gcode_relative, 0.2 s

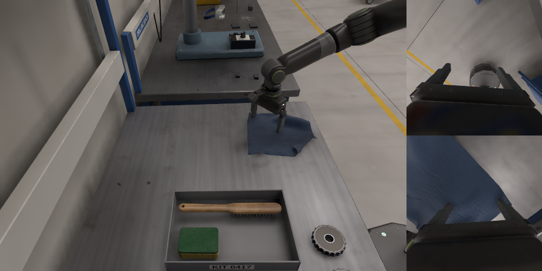R 303 -689 915, 0 -3 -100, -5 -100 3, 109. L 641 234 995, 0 0 -100, 0 -100 0, 110. Camera 1010 -242 1547, -50 -57 -65, -72 69 -5

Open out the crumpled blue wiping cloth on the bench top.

T1 G91 G1 X0.5 Y-4.7 Z0.6 A0.0 B0.0 C0.0 S110.0
